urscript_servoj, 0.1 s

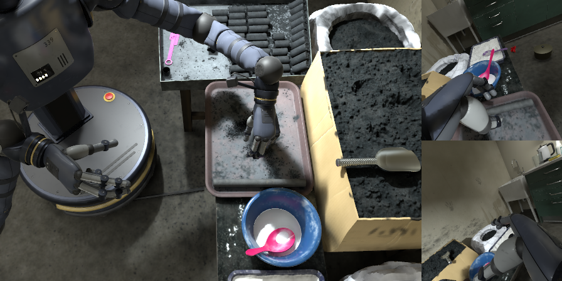R joints 40 26 -24 142 21 -81 98, 496 -63 433, 47 81 -35, 88 -42 22, 96, tips 15 -12 123, 24 105 124, 6 106 125, -10 40 66, -21 39 60. L joints 36 43 -19 88 77 -75 -14, 583 273 169, -8 -27 -96, -83 55 -9, 38, tips 15 -20 124, 24 -73 125, 6 -73 125, -10 -40 66, -21 -39 60. Torso joints 381. Camera 837 -159 1115, -32 34 -88, 71 70 1
servoj([0.6971, 0.4523, -0.4261, 2.4737, 0.3617, -1.4133, 1.7042]) # right
rq_move(0) # right
set_thumb([0.015, -0.012, 0.123]) # right
set_index([0.024, 0.105, 0.124]) # right
set_middle([0.006, 0.106, 0.125]) # right
set_ring([-0.010, 0.040, 0.066]) # right
set_little([-0.021, 0.039, 0.060]) # right
servoj([0.6291, 0.7584, -0.3328, 1.5341, 1.3448, -1.3024, -0.2523]) # left
rq_move(154) # left
set_thumb([0.015, -0.020, 0.124]) # left
set_index([0.024, -0.073, 0.125]) # left
set_middle([0.006, -0.073, 0.125]) # left
set_ring([-0.010, -0.040, 0.066]) # left
set_little([-0.021, -0.039, 0.060]) # left
set_torso([0.381])

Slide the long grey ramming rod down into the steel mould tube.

servoj([0.6968, 0.4525, -0.4258, 2.4733, 0.3625, -1.4125, 1.7039]) # right
set_middle([0.005, 0.106, 0.125]) # right
servoj([0.6417, 0.7075, -0.4220, 1.5168, 1.2360, -1.2612, -0.3331]) # left
set_middle([0.006, -0.074, 0.125]) # left
